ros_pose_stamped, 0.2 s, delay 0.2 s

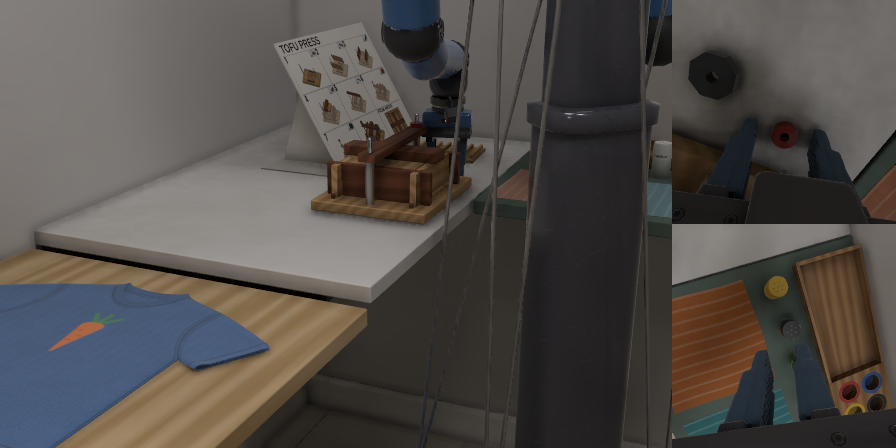R 346 -288 239, 28 -7 -96, 60 -77 23, 22. L 411 -32 18, 0 0 -100, -52 -86 0, 48. Base. Camera -1214 757 506, 90 -31 -32, -33 -94 -1
right_pose: {position: {x: 0.3460, y: -0.2879, z: 0.2385}, orientation: {x: 0.932, y: 0.331, z: 0.123, w: 0.082}}
right_gripper: {position: 0.0224}
left_pose: {position: {x: 0.4110, y: -0.0324, z: 0.0176}, orientation: {x: -0.963, y: 0.269, z: -0.001, w: 0.001}}
left_gripper: {position: 0.0480}
base: {forward: 0.0000, left: 0.0000, turn_left: 0.000}

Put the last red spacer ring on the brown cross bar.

right_pose: {position: {x: 0.3459, y: -0.2880, z: 0.2385}, orientation: {x: 0.932, y: 0.331, z: 0.123, w: 0.082}}
left_pose: {position: {x: 0.4113, y: -0.0327, z: 0.0156}, orientation: {x: -0.963, y: 0.269, z: -0.001, w: -0.003}}
left_gripper: {position: 0.0081}
base: {forward: 0.0001, left: 0.0000, turn_left: 0.000}
